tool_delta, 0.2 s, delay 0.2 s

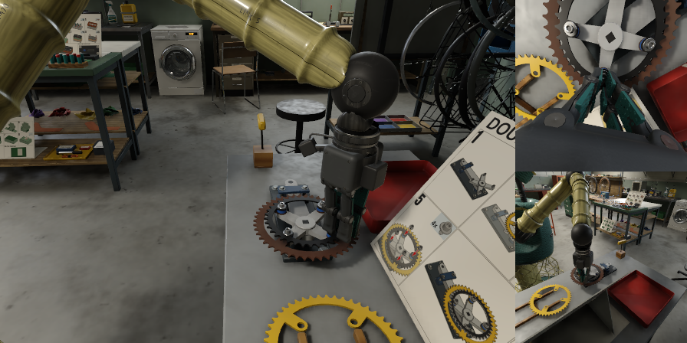R 141 345 442, -1 100 0, 74 1 67, 9. Base. Camera 1312, 0 48 87, 100 0 0

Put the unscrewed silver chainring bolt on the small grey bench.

R505511499499499392498 B500500500
